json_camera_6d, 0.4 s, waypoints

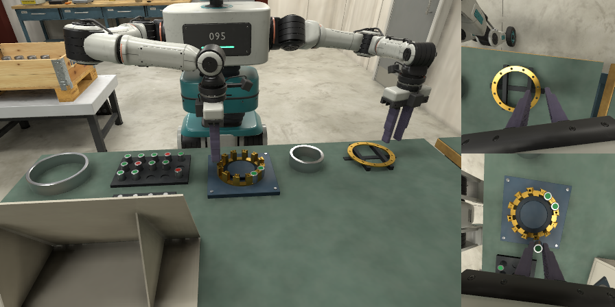R -42 1 818, 1 83 55, 5 55 -83, 21. L 514 -52 936, 2 84 55, 95 -18 24, 34. Base. Camera 1405, -2 -84 -55
{"right": {"position": [-0.042, 0.001, 0.818], "rotation": [0.999, -0.037, 0.039, 0.053, 0.552, -0.832], "gripper": 0.021}, "left": {"position": [0.514, -0.052, 0.936], "rotation": [-0.302, -0.516, 0.801, 0.953, -0.178, 0.245], "gripper": 0.034}, "base": [0.000, 0.000, 0.000]}

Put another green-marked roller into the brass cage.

{"right": {"position": [0.022, 0.018, 0.790], "rotation": [0.998, -0.044, 0.037, 0.055, 0.545, -0.836], "gripper": 0.000}, "left": {"position": [0.514, -0.052, 0.936], "rotation": [-0.302, -0.516, 0.801, 0.953, -0.176, 0.246], "gripper": 0.034}, "base": [0.000, 0.000, 0.000]}
